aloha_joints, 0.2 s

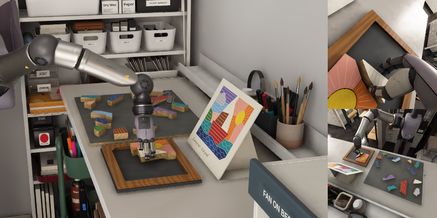R joints 138 47 6 74 -65 -65 105, 497 -465 38, 10 27 -96, -21 -93 -29, 28, tips 12 18 104, 20 57 105, 5 60 106, -8 36 47. Torso joints 771. Base. Camera 120 -1895 675, 27 91 -32, 96 -28 0
[2.412, 0.814, 0.108, 1.295, -1.143, -1.138, 1.838, 0.35, 0.012, 0.018, 0.104, 0.020, 0.057, 0.105, 0.005, 0.060, 0.106, -0.008, 0.036, 0.047, 0.771, 0.000, 0.000, 0.000]

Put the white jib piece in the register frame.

[2.407, 0.812, 0.109, 1.297, -1.143, -1.133, 1.844, 0.16, 0.013, 0.029, 0.102, 0.019, 0.053, 0.104, 0.005, 0.053, 0.103, -0.008, 0.035, 0.048, 0.771, 0.000, 0.000, 0.000]
